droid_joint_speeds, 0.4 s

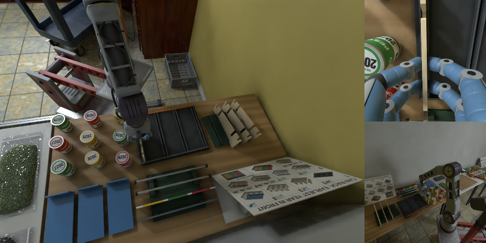R joints 47 11 120 -1 52 -83, 601 -312 887, -3 2 -100, 80 60 -2, 0, tips 19 -8 144, 18 7 143, -18 7 143, -18 -8 144. Torso joints 261. Base. Camera 790 -529 1561, -6 47 -88, 93 34 12

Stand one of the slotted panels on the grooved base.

[-0.01, -0.02, 0.07, -0.01, -0.09, 0.02, 1.00, 0.000, -0.038, 0.024, 0.000, 0.053, 0.041, 0.000, 0.055, 0.041, 0.000, -0.053, 0.041, 0.000, 0.000, 0.000, 0.000]
